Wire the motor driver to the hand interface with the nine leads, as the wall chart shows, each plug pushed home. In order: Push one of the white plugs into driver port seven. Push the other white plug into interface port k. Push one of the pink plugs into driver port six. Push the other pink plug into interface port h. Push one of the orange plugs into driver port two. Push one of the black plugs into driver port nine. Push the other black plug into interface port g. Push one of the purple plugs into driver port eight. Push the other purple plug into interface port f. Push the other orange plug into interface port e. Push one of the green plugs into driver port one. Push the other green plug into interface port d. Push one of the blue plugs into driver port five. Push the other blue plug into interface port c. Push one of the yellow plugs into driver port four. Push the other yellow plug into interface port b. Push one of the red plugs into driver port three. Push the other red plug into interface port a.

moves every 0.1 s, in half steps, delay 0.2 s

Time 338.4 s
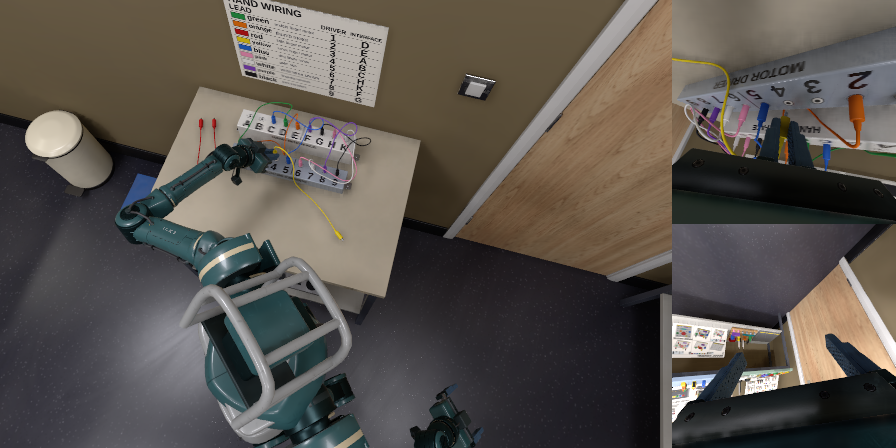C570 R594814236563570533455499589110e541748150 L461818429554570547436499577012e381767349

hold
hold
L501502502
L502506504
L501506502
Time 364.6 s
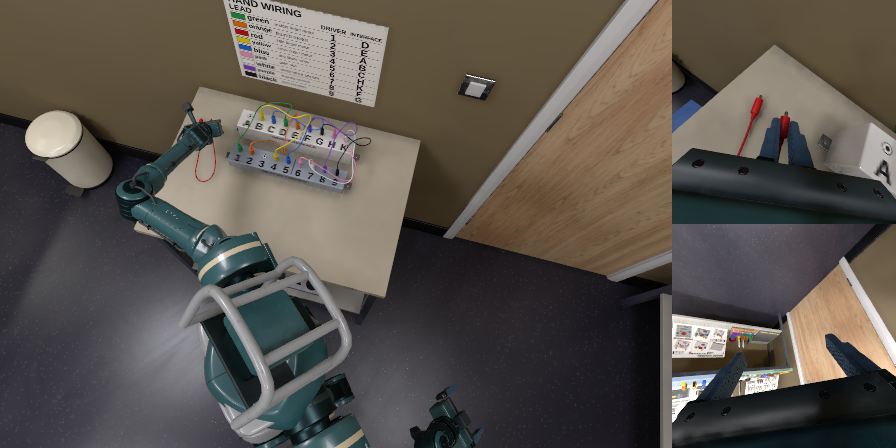C570 R594814236563570533455499589110e541748150 L404824461502572570598486512012e382753358

L507480459491484466500
L507480462490482469500
L508480464488482470500
L509482466488482470500e489502467
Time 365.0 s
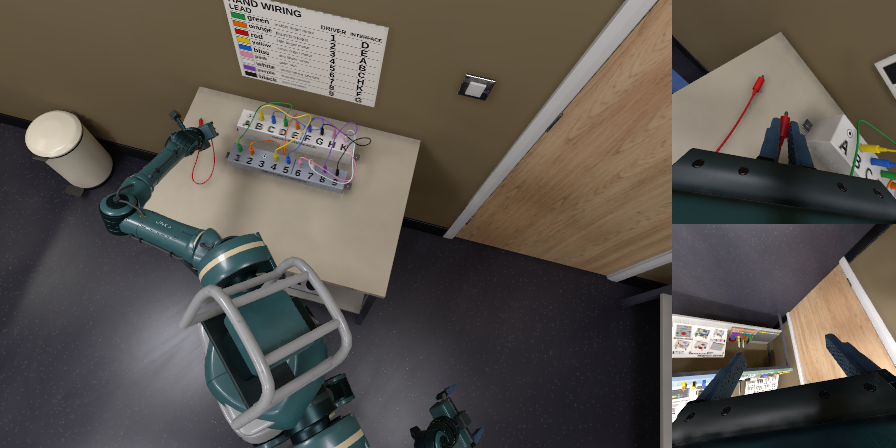C570 R594814236563570533455499589110e541748150 L405818452514573567590462522012e377750348

L508484468487480473500
L508486468487480473500
L509488470486480474500e494480485
L510490472486478474500e497472490
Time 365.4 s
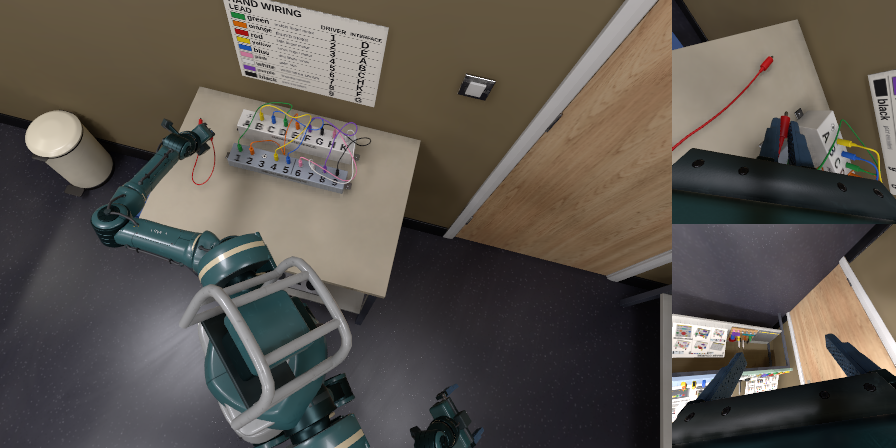C570 R594814236563570533455499589110e541748150 L407814444521574563575446539012e375749341

L512490475486478474500
L512492475484478475500
L514496476484478475500e500476496
L516496475484478475500
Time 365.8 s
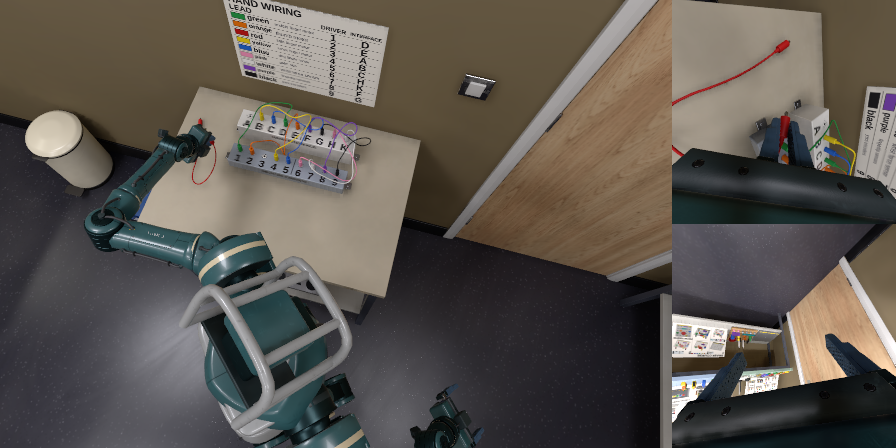C570 R594814236563570533455499589110e541747150 L409811437526576559555438556012e373745337

L518496474485480476500
L519494476482478476500
L520494478482478476500
L521496477481478478500
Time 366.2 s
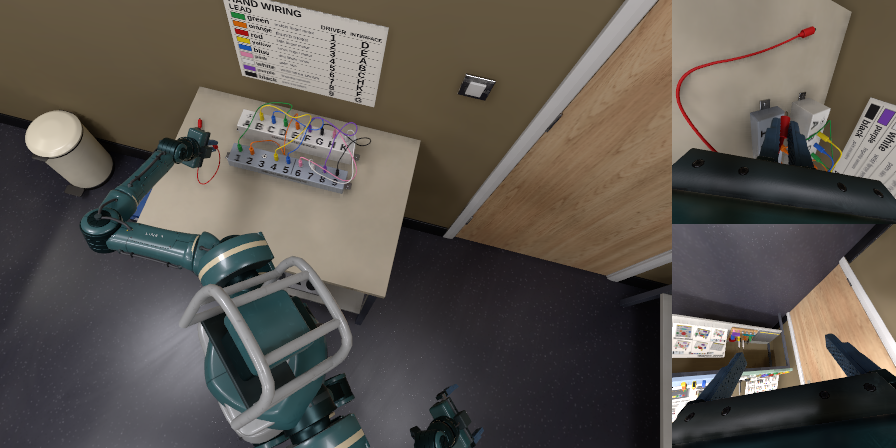C570 R594814236563570533455499589110e541747151 L413810432531578555532437571012e373742335

L520496478481478478500
L522496479481478478500
L523498480482476480500
L526498481482474480500
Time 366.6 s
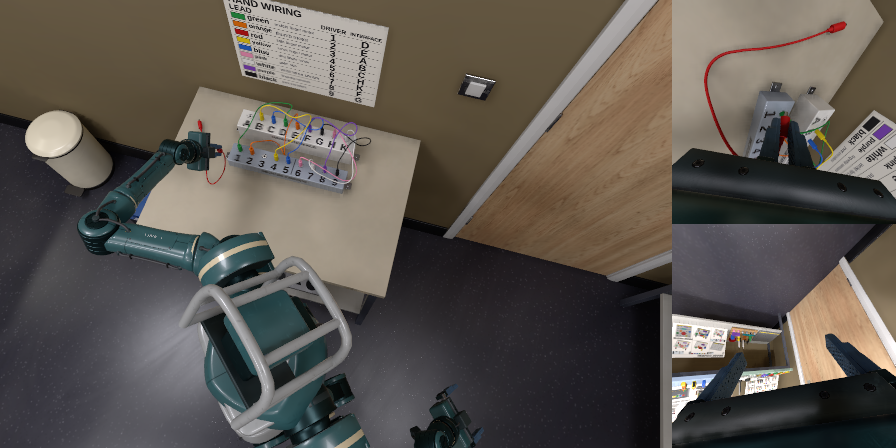C570 R594814236563570533455499589110e541747151 L417809427536579549507445583012e373740334

L528498485482474480500
L527498487483474482500
L526498490484472484500e508472514
L526500493484472484500
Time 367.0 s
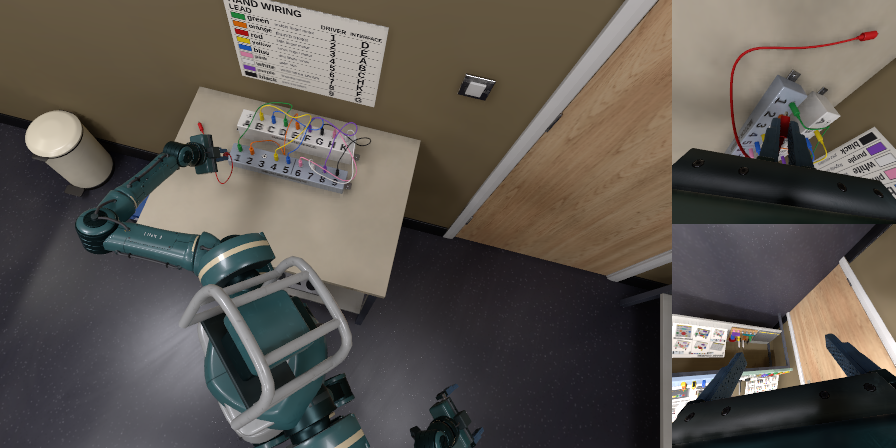C570 R594814236563570533455499589110e541747151 L423809423539580546483457589012e373737334

L527500494486470483500
L527500494488470482500
L527500494487470484500
L528500496487470484500
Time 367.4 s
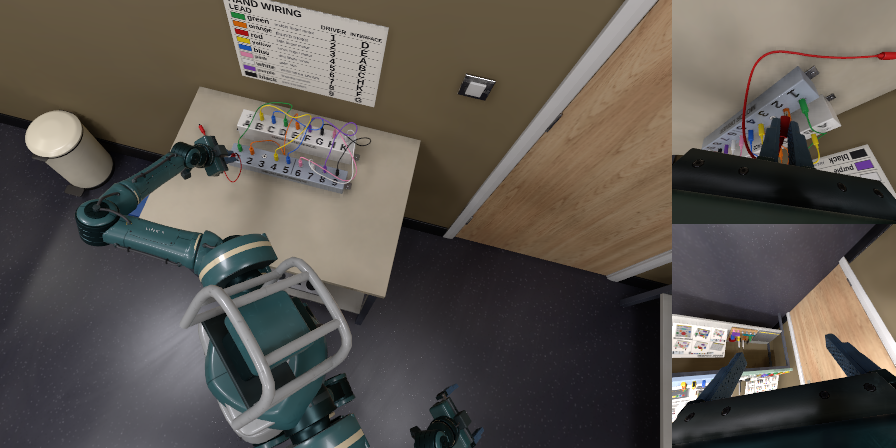C570 R594814236563570533455499589110e541748150 L429809421539580545458472586012e375732337

L530500497488470482500
L534500500489472481500
L544500505492474482500e516486533
L553504514494476481500
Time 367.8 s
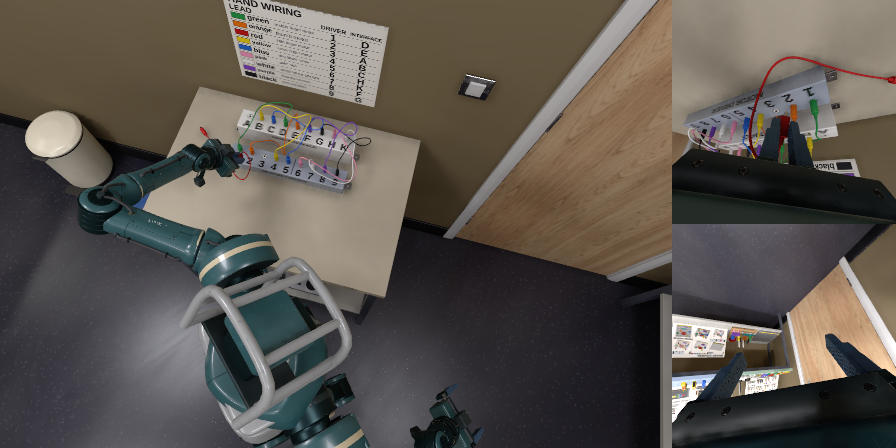C570 R594814236563570533455499589110e541748150 L435809420539579547437486576012e377726342

L552518537504486482500
L543532558510494485500
L530536550510498490500
L517534527506500494500
